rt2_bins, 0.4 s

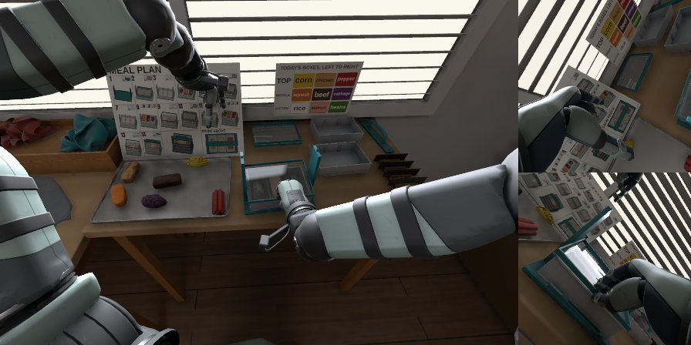R 472 97 65, 46 24 -86, 75 42 51, 0, tips 12 31 104, 20 43 105, 6 43 104, -9 36 47. L 540 299 230, -1 0 -100, -100 -10 1, 56, tips 12 8 104, 12 -86 105, 5 -37 62, -8 -34 55. Base. Head 21 46. Camera 130 31 515, 65 25 -72, 35 -94 0

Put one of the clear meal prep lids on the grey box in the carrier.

0 130 128 129 113 153 126 255 128 128 128 128 128 128 128 128 128 128 128 128 128 128 128 128 128 128 78 128 128 128 128 128 128 128 128 128 128 128 128 128 128 128 128 128
